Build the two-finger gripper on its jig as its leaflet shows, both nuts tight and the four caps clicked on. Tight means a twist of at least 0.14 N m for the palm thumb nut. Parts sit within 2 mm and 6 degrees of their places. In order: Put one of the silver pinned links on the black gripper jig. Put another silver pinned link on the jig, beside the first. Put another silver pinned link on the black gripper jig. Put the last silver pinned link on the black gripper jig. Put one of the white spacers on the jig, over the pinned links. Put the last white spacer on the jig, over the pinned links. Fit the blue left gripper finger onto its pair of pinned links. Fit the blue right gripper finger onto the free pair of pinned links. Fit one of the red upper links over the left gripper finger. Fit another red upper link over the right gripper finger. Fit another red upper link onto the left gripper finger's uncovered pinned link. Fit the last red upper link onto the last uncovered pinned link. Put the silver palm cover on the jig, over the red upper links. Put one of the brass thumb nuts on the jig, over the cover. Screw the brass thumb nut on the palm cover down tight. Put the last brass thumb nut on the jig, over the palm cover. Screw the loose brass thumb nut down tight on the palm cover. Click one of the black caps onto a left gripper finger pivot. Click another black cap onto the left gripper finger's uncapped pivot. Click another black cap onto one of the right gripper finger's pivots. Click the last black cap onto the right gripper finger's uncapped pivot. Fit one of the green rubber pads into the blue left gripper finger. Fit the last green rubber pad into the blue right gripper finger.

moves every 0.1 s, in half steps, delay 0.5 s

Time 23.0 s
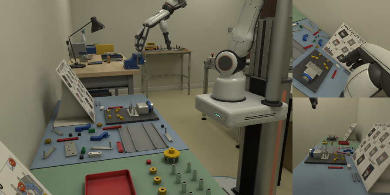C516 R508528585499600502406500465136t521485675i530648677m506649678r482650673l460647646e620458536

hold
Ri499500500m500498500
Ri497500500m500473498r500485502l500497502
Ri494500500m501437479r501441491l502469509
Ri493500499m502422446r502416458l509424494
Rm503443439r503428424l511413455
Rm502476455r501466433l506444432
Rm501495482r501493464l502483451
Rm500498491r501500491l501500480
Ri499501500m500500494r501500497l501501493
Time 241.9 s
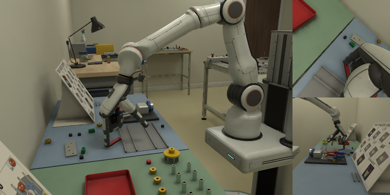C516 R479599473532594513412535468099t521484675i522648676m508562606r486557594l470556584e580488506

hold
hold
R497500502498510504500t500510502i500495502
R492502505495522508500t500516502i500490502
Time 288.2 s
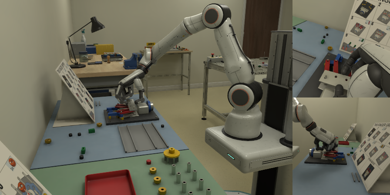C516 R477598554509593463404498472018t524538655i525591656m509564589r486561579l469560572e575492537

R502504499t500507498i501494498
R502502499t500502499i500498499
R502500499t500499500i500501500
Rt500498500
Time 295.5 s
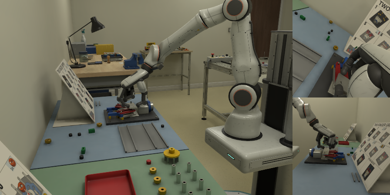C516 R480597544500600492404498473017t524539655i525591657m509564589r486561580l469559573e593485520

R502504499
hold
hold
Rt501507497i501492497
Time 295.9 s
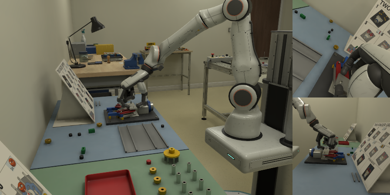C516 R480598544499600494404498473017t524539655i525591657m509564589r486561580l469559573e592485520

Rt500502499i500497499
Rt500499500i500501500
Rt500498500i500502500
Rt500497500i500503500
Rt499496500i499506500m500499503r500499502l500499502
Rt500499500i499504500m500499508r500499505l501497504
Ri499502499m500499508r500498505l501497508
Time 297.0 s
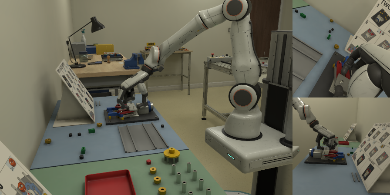C516 R480599544499600494404498473023t524535655i524595657m509563591r486560581l469559573e592485521

R469466474500520500500m500500502r500500503l500500502
R452480462499528498500l500500503
R444498453499532498500
R446508452498532501500
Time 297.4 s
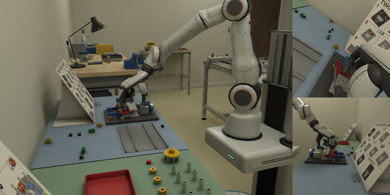C516 R480597544499600494404498474022t524536655i524596656m509562603r486558590l470556580e594485520

R452508455499528503500l501500501
R458508456498526501500
R460508459498524501500
R463506460499524503500
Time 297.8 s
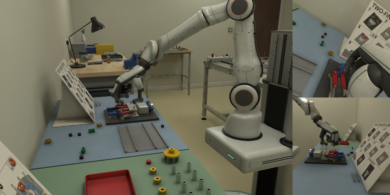C516 R472592538500600493400499490021t524536654i524596656m509562605r486558594l469556583e593485518

R463506460499524503500
R464504459499522503500
R460506456498524501500
R457506454498526501500
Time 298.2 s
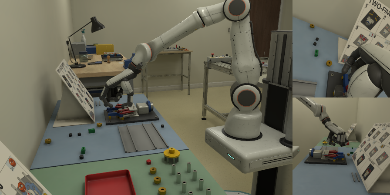C516 R463594529499600492400500510021t524536654i524596656m509562605r486558594l470556584e590485517

R453508452499526503500
R440508443499528503500
R428508435498530501500
R421510432498530501500
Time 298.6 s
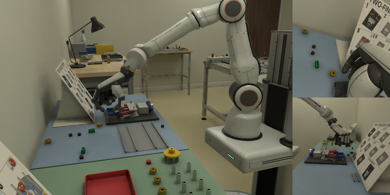C516 R453595519496600491404499530021t524536654i524596656m509562605r486558594l470556584e582487514

R418510434499528503500
R414508436499526503500
R411506435499522503500
R416508439499520503500
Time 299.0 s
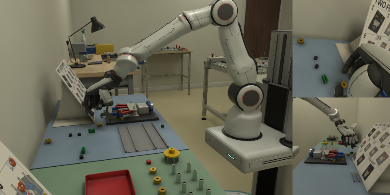C516 R441597507494599491413500549021t524536654i524596656m509562605r486558594l470556584e568492509

R421510443499518503500
R434510452499516503500
R449512461498512504500
R465512475498506504500
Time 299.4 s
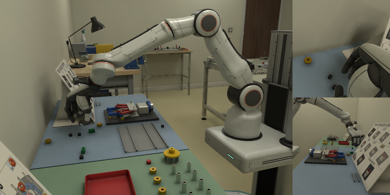C516 R422599493492599491425500567021t524536654i524596656m509562605r486558594l470556584e550505500

R485510488499502503500
R496506498
hold
hold
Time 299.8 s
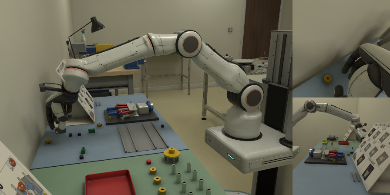C516 R406602481491599492435500576021t524536654i524596656m509562605r486558594l470556584e535523492

hold
hold
hold
hold
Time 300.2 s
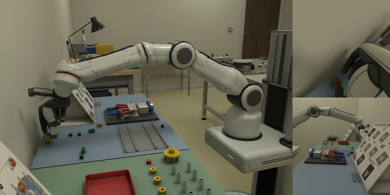C516 R402604478490599492437500577021t524536654i524596656m509562605r486558594l470556584e533527491

R504496502
hold
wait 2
R502518499t500503500i500498500
R502534499t500502500m500500499
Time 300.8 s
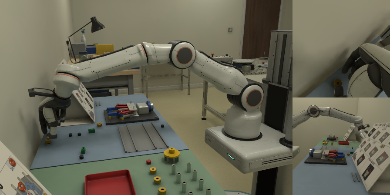C516 R402604479489599492437500577021t524536654i524596656m509562605r486558594l470556584e533526491

R502536499m500500501
R503520501t500502499i500498499m500500499
R501510502t501505499i501495498m500500496r500500496l500500497
Rt500499500i500499500m500501500r500499500l500499500
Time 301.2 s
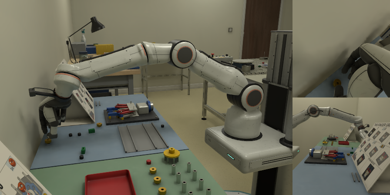C516 R402604479489599492437499577021t524536654i524596656m509562605r486558594l470556584e533526491

Rt500501500i500497500m500500499r500500499l500500499
R503496501t500498501i500502501m500500503r500500502l500500502
hold
hold
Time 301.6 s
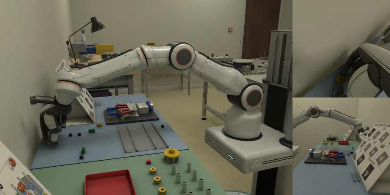C516 R402611478489599492437500577016t524540654i524594656m509562604r486558593l470556584e532528491

Rt500505500i500496500
Rt500506500
Ri500495500
Ri500495500
hold
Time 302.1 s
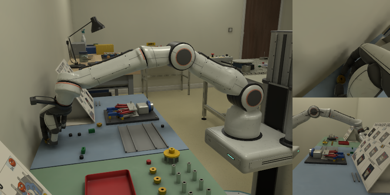C516 R402611478489599492437500577017t524540654i525594656m509562605r486557593l470556584e532528491

Rt500497500i500499500
Rt501502498i501496498m500500498r499500498l501500499
Rt501508496i502492495m500499495r499500496l501501496
Rt501512495i502488494
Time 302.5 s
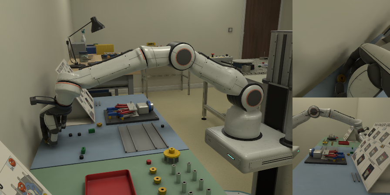C516 R402611478489599492437500577010t524545655i525590656m509562605r486557594l470556584e532528491

Rt501510496m500500495r500500496l501501496
R501494502t502511496i502489496m500500495r500500496l501501497
R501486502r500501496l501501497
R506476506t502512496i502489496m500500496r500501496l500501497
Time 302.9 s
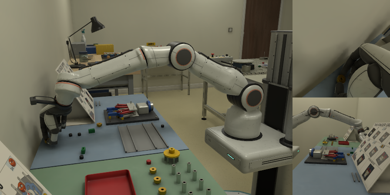C516 R402611478489599492437500577008t525545654i525587656m509562603r486557592l470556583e532528491

R514464510500498500500m500500496r500501496l500501497
R528464522500494500500
R549472540500488500500i502488495m500501496r500501496l500501497
R567484552499484498500
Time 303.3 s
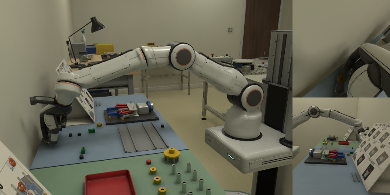C516 R402611479489599492437500577006t524546653i526586655m509561597r486557587l470557579e532528491

R578486559499482498500r500501497l500501497
R587488563500480500500m500502498r499502498
R594486566500478500500
R595488567499476498500
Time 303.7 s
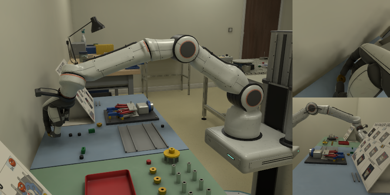C516 R407604482489599492434499575006t525546653i526586656m509561593r486558583l469558575e536521493

R592488570499474498500
R585488569501472497500
R569486563501472497500
R553486554501476497500
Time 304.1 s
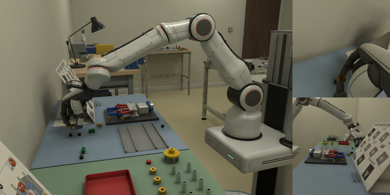C516 R424602495490599490423499564007t525546654i526586656m509563590r486560580l469560572e552503502

R550488549500478496500
R545490545498478497500
R540490541499478498500
R537490540499478498500
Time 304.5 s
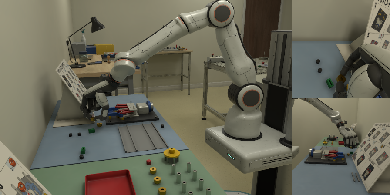C516 R443599510492599489412498547007t525546654i526586656m509564589r485560580l469560572e571491511

R537492540499480498500
R539490542499478498500
R539490539499476498500
R540488541500476500500
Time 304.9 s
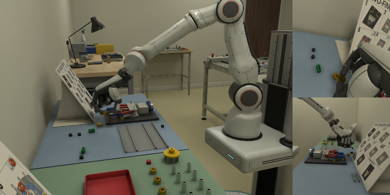C516 R454597521495599487404499529007t525546654i526586656m509564589r485560580l469560572e584486516

R545488545500472500500
R555486553501466497500
R556486550499466498500
R551490543499470498500
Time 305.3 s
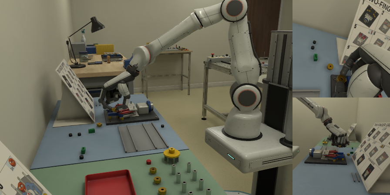C516 R463595529498599486401499512007t525546654i526586656m509564589r485560580l469560572e589485518

R544496531499474498500
R530502521501482497500
R517506513500488496500
R509510506
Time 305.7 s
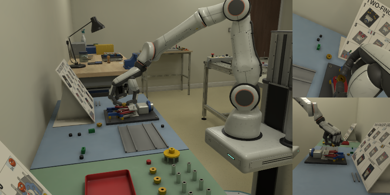C516 R472592539500599487400499492007t525546654i526586656m509564589r485560580l469560572e592485519

R504508502
R503504501
hold
hold
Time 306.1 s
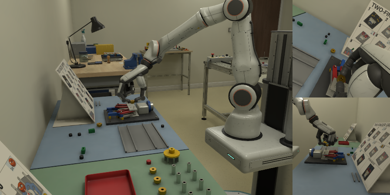C516 R480592544502599487403498476007t525546654i526586656m509564589r485560580l469560572e593485520

hold
hold
R501500497
hold
hold
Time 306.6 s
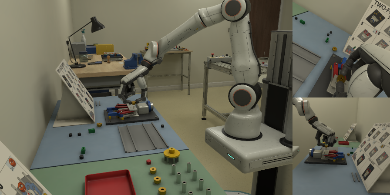C516 R481593545503599487403500474007t525546654i526586656m509564589r485560580l469560572e592485522

hold
R503504498
R503506498
hold
R502500499
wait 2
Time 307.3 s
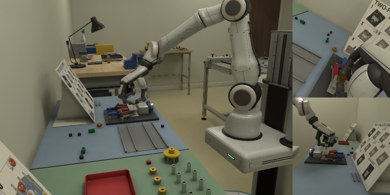C516 R481594545503599487403500474007t525546654i526586656m509564589r485560580l469560572e592485522

hold
R503500501
hold
R500502500
R499502503
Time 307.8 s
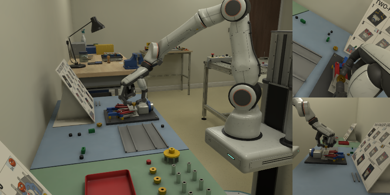C516 R481595545503599487403500474007t525546654i526586656m509564589r485560580l469560572e591485522

hold
R504498500
R505498497
R502500496
hold
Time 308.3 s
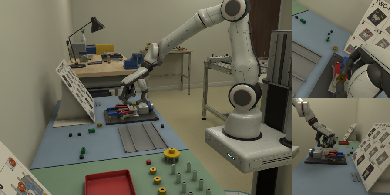C516 R481595545503599487403500474007t525546654i526586656m509564589r485560580l469560572e591485522

R500504500
hold
R501504502
hold
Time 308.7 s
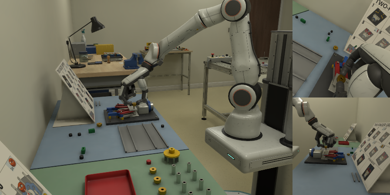C516 R482595545503599487403500474007t525546654i526586656m509564589r485560580l469560572e592485522

hold
hold
R502506499
hold
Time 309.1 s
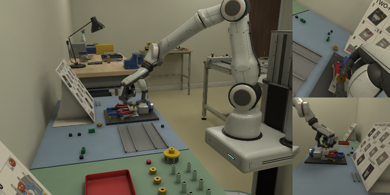C516 R482596545503599487403500474007t525546653i526586656m509564589r485560580l469560572e591485522

R503504501
R503500501
Rt503511496i502488494
hold
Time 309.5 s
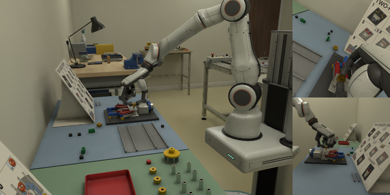C516 R482596545503599487403500474007t525546653i526586656m509564589r485560580l469560572e591485522

Rt502508497i501491495
Rt500503499i501497499
Rt499500500i500500501
Rt499499500i500501501
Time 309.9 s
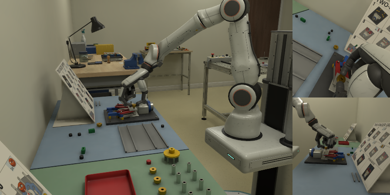C516 R482597545503599487403500474007t525546654i526586656m509564589r485560580l469560572e591485522

Rt500498500i500501500
Rt500497500i500501499
Rt500496500i500503499
Rt500497500i500503499
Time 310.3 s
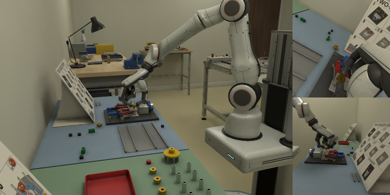C516 R482597545503599487403500474008t525546654i526586656m509564589r485560580l469560572e591485522

hold
Rm500499505r500498503l500499502
R502500496503500501500i499501500m500498510r500497509l501497507
R505500485518500505500t499500500m500497511r500500507l501498505
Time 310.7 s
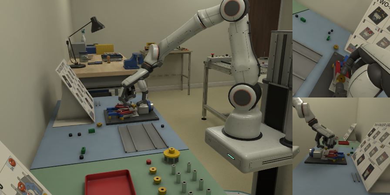C516 R482597545504599487403500474013t525543654i525590657m509564589r485560580l469560572e591485522

R509504470530500509500m500499510r500499504l501498508
R517506463523500507500m500500506r500500503l501499506
R521510465t500500501m500501504r500500503
R515506479r500501504
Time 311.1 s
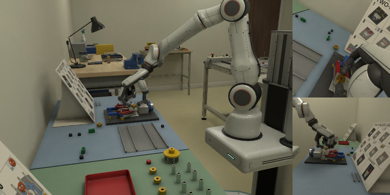C516 R482597545503599487403500474015t525541654i525592656m509563594r486558583l469558575e591485522

Rm500500502r500500503l501499502
Rr500500503
Rr500499502
R504500502t500503500i500498501r500499502
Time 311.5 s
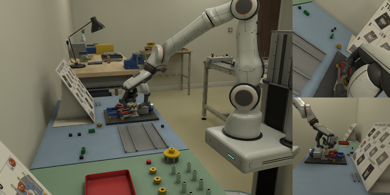C516 R484598540499600502403500474015t524541654i524593656m509561603r486558589l469556582e599484517

R528500511t500505500i500496501
R549498521i500495500
R538496526i501494500
R508498523t500502500i501494500
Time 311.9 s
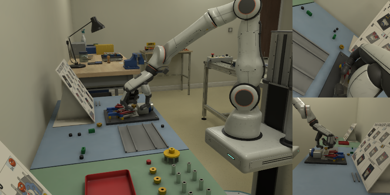C516 R485599538499600502403500474015t524541655i524593656m509561605r486558592l470555585e601484516

R475500513i501495500
R454500506t500502500i500494500
R445500499t500503500i500495500
R441500493t500504500i500496501
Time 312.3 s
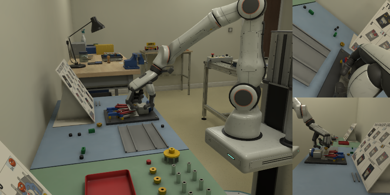C516 R492599541499600502403499474009t524545655i525589657m509561605r486557594l470555585e605484514

R440500488t500504500i500497502
R448500481t500501499i499500500
R464500480t497509496i500496497m500500498r500500498l500501498
R492498484t498515493i502490494m500500496r500500496l501500496
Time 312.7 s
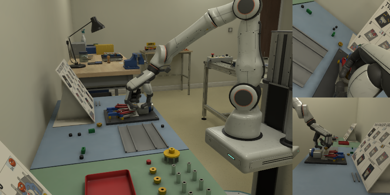C516 R486599542500600502404500473002t524547655i527579656m509561606r486557594l470555585e601484516

R535498499t500520491i503485491m500499495r500500496l501500496
R568498514t501516493i503487493m500500495r500500496l501501496
R581498519t501514494i502488494m500500495r500500496l501501496
R577498520m500500495r500501496
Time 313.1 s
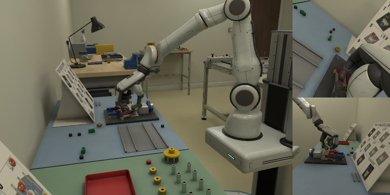C516 R475599538500600502403501474001t528547656i526576657m509562606r486557594l470555585e592485519

R546500520t502514493i503487493m500500496r500501496l500501497
R507500519t502516493m500500496r500501496l500501497
R474502512m500500496r500501496l500501497
R453502504t502516492m500500496r500501496l500501497
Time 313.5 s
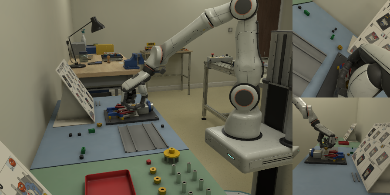C516 R484599539499600502403499474000t525556652i527571654m509561599r486557589l470556580e598484517

R439502501t502518491m500501497l500501497
R437500495t502517492i503487492m500502498r499502498l500501498
R440498488m500502498l500501499
R444496486i502489493r499502499
